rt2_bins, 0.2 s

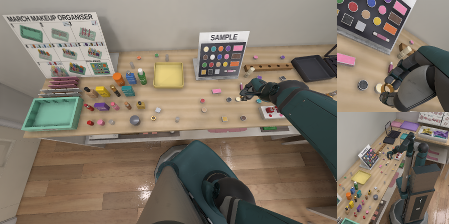R 415 209 121, -1 1 -100, 89 46 0, 15, tips 15 32 124, 21 62 126, 4 62 125. Base. Head 52 69. Camera -25 217 606, 23 28 -93, 78 -62 0

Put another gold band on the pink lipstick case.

0 151 105 129 128 128 109 254 127 127 128 128 128 128 128 128 128 128 128 128 128 128
